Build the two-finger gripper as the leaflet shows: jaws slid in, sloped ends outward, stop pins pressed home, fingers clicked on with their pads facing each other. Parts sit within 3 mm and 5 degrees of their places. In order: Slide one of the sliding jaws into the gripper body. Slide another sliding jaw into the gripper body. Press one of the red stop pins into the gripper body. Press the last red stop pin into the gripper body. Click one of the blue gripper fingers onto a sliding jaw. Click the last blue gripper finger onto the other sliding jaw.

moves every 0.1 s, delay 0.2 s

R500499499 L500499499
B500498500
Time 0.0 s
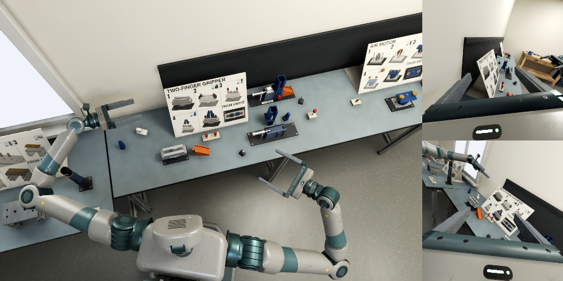C567 R558794347422523559553472580128e629837249 L413793413590516540543460419128e315803313

B500494502
B501489503
B501483505
B502477506
B502472508
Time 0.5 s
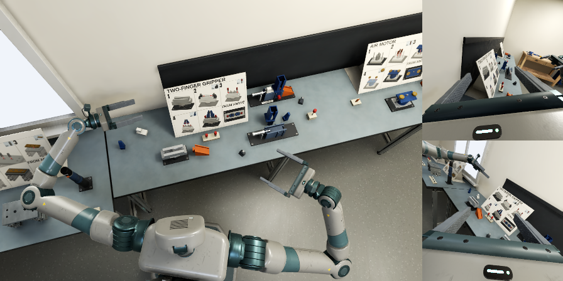C567 R561794347422523558552472581128e633837250 L415793413590516541544460420128e319803311

B502467509
B502461511
B503456512
B504452513
B504448515
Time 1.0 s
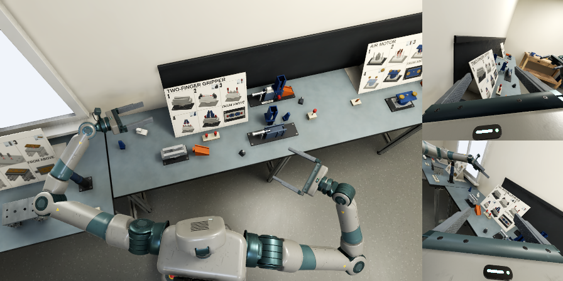C567 R576794349420523555549472583128e652837254 L428793409588516544547460421128e335803304

R501500499 B504444516
B505440517
B505437517
B505434518
B505431519
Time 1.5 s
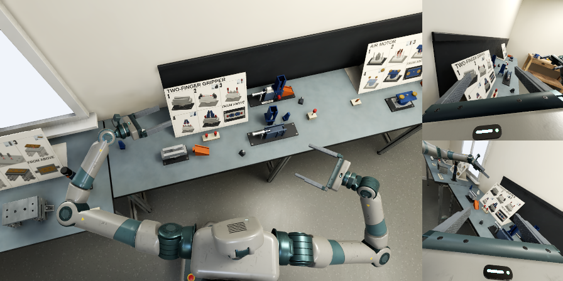C567 R601794353417523550544472585128e682837263 L449793404585516550552460424128e363803294

B505429520
B506427520
B506426521
B506426521
B506426521
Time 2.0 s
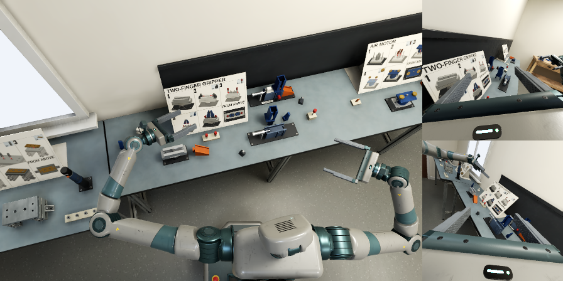C567 R631794360413523544537472588128e719837277 L477793400581516556557460428128e399803284

B506425521
B506425521
B506426520
B505428520
B505430520
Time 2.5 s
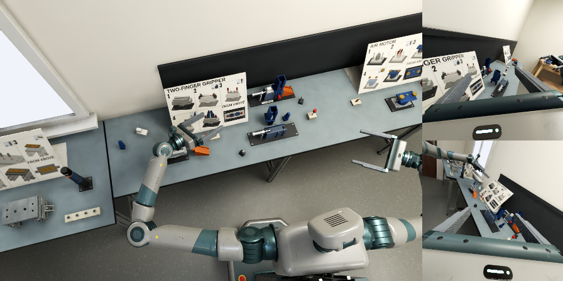C567 R662794371410523537530472591128e756837294 L505793398577516562563460433128e436803276

B505433519
B505435518
B505438517
B505441516
B504445515
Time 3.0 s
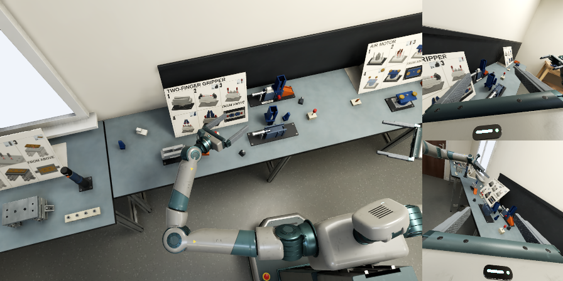C567 R689794382408523531524472593128e788837312 L531793398572516567567460438128e470803271

B503449515
B503454513
B503459512
B503463510
B502468509
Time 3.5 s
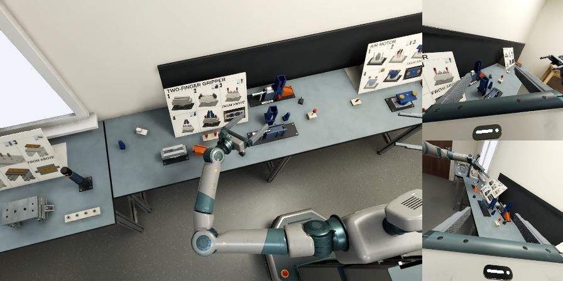C567 R709794391406523526519472594128e811837326 L550793399569516571570460441128e496803269

B502474507
B501480506
B501485504
B501490503
hold
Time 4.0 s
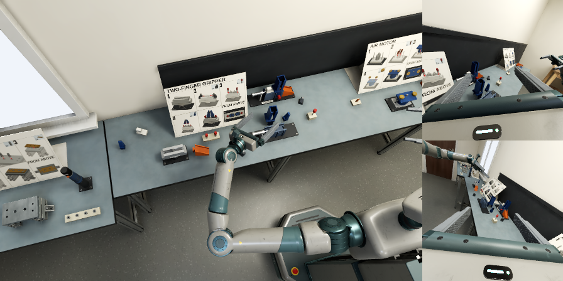C567 R719794396406523523517472595128e822837334 L559793400567516573572460443128e508803269

hold
hold
hold
hold
hold
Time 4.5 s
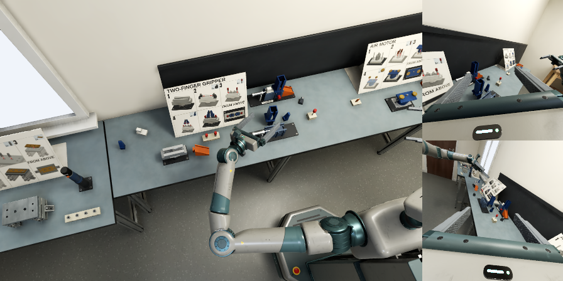C567 R719794396406523523516472595128e823837335 L559793400567516573572460443128e509803269

L509504506499500502491
L518508514498499505475
L530515525497499508500
L537518533496498511484
L542522537495498512500
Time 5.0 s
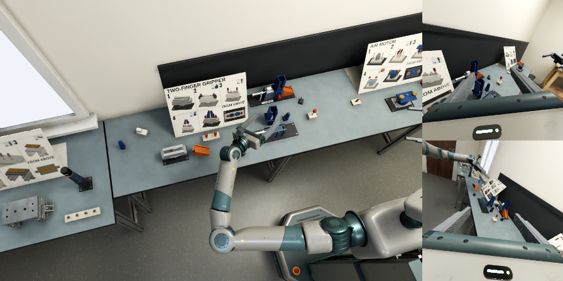C567 R719794396406523523516472595128e823837335 L565796404565521573574463444103e510805275

L544523538495498513487
L544525538495497513500
L543525538494497513489
L543526537494496513500
L542526537493496513492
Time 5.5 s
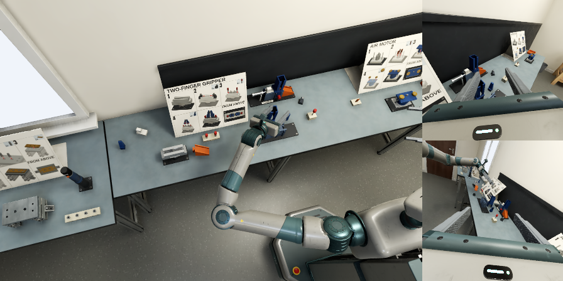C567 R719794396406523523516472595128e823837335 L584807422557539572582473449063e513809300

L542528537493496512500
L541529537493496512495
L541530536493495512500
L540530535493495512500
L540532535492495511500
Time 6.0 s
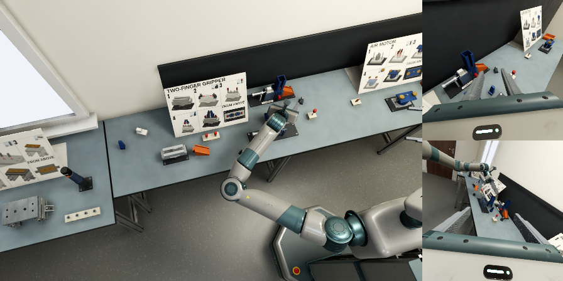C567 R719794397406523523516472595128e823837335 L603820440544556570589484456050e525810328

L539534534492495511500e544498555
L537536534492495511500e547498552
L536537533493495510500e549499548
L533538531493495509500
L528538528494495508500
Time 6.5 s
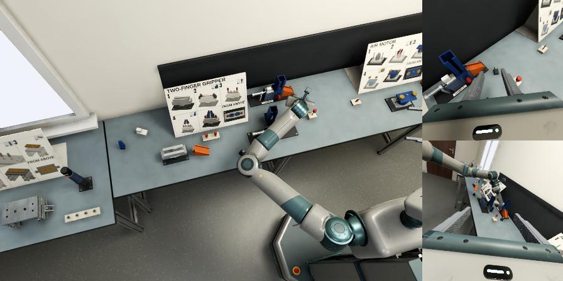C567 R719794397406523523516472595128e823837334 L620835456529571564593495464050e545810352

L519534521
L511528514498498503500
L504517506
hold
L500501499
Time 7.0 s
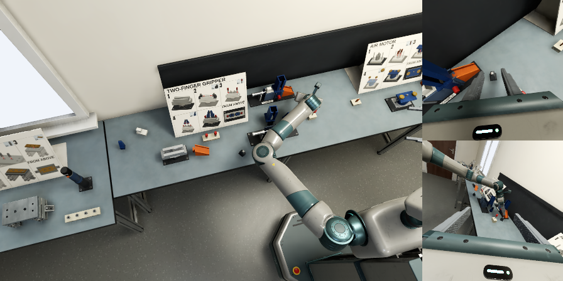C567 R719794397406523523516472595128e823837335 L629850465520577561595500469050e559813362

hold
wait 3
L498498498
hold
hold
hold
